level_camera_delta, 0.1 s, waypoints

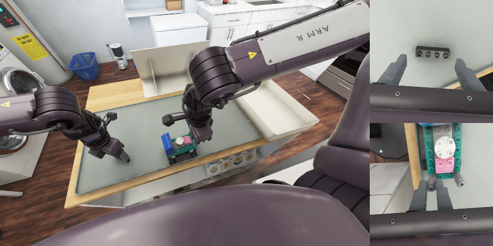R 39 404 220, 0 100 0, -34 0 94, 14. L -274 478 188, 0 100 0, 95 0 -33, 78. Base. Head -12 54. Camera 539, 0 81 59, 100 0 0

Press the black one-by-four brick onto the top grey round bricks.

R500500500499499500486 L500500501501501500500 B500500500 E497500
